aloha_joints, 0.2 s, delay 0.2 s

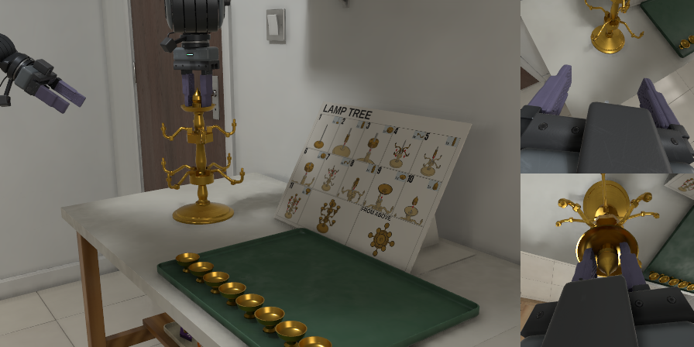R joints 1 -1 -29 93 4 -95 29, 394 -58 276, -1 0 -100, -7 -100 0, 35. L joints 7 67 -62 99 -16 20 24, 309 238 275, 24 -77 -59, -95 -30 0, 94. Torso joints 782. Base. Camera -828 -702 450, 90 36 -25, 37 -93 -2
[0.121, 1.168, -1.077, 1.720, -0.280, 0.347, 0.415, 1.00, 0.023, -0.010, -0.504, 1.629, 0.073, -1.659, 0.503, 0.37, 0.782, 0.000, 0.000, 0.000]

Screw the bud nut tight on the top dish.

[0.121, 1.168, -1.077, 1.720, -0.280, 0.347, 0.415, 1.00, 0.023, -0.010, -0.504, 1.629, 0.073, -1.659, 0.503, 0.29, 0.782, 0.000, 0.000, 0.000]
